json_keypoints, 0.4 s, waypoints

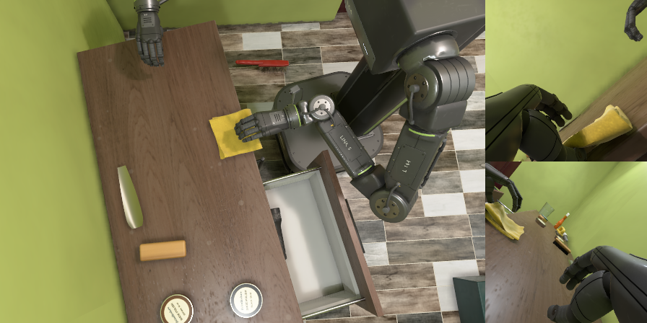R 607 -126 867, 8 48 -88, 15 86 48, 30, tips 13 18 105, 17 61 105, 4 60 105, -11 61 102, -23 63 92. L 437 122 839, 72 0 -70, -70 0 -72, 38, tips 13 -14 104, 18 -65 106, 3 -64 105, -11 -63 102, -23 -65 92. Camera 528 391 1719, -7 -21 -98, -96 27 1
{"right": {"points": [596.8, -183.1, 972.0, 603.3, -147.6, 854.9, 610.5, -104.5, 879.0], "thumb": [12.9, 18.1, 104.8], "index": [17.3, 60.6, 105.2], "middle": [3.6, 60.4, 105.2], "ring": [-10.9, 61.4, 102.2], "little": [-23.3, 62.8, 92.1]}, "left": {"points": [351.2, 121.8, 922.7, 417.4, 121.9, 818.5, 457.5, 121.9, 860.0], "thumb": [12.8, -14.0, 104.4], "index": [17.9, -64.8, 105.5], "middle": [3.1, -63.8, 105.4], "ring": [-10.8, -63.5, 102.3], "little": [-23.2, -64.9, 91.8]}}

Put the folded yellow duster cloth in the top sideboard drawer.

{"right": {"points": [596.8, -183.1, 972.0, 603.3, -147.7, 854.8, 610.6, -104.4, 879.0], "thumb": [13.0, 17.8, 104.8], "index": [17.2, 60.6, 105.2], "middle": [3.7, 60.4, 105.3], "ring": [-10.8, 61.4, 102.1], "little": [-22.6, 62.8, 91.9]}, "left": {"points": [346.5, 121.4, 917.6, 417.6, 121.6, 818.5, 447.9, 121.7, 849.9], "thumb": [12.8, -20.3, 104.5], "index": [17.9, -55.6, 105.5], "middle": [3.1, -55.7, 105.4], "ring": [-10.8, -55.7, 102.3], "little": [-23.2, -57.3, 91.8]}}
